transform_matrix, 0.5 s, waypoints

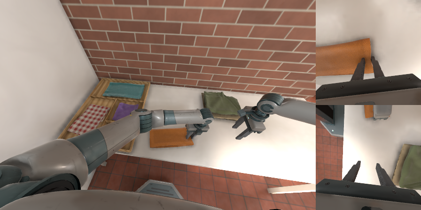R 497 -409 961, 0 0 -100, 100 0 0, 60. L 500 -166 816, -2 11 -99, 19 -97 -11, 26. Base. Head 8 50. Camera 130 7 1577, 64 9 -77, 14 -99 0
right matrix: 0.004 1.000 0.001 0.497 1.000 -0.004 0.001 -0.409 0.001 0.001 -1.000 0.961; gripper: 0.060
left matrix: 0.981 0.194 -0.019 0.500 0.195 -0.974 0.112 -0.166 0.003 -0.114 -0.994 0.816; gripper: 0.026
base: 0.000 0.000 0.000
head: 0.138 0.872

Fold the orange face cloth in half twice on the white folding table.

right matrix: 0.004 1.000 0.001 0.498 1.000 -0.004 0.000 -0.409 0.000 0.001 -1.000 0.961
left matrix: 0.980 0.198 -0.033 0.498 0.200 -0.970 0.136 -0.158 -0.005 -0.140 -0.990 0.810; gripper: 0.021
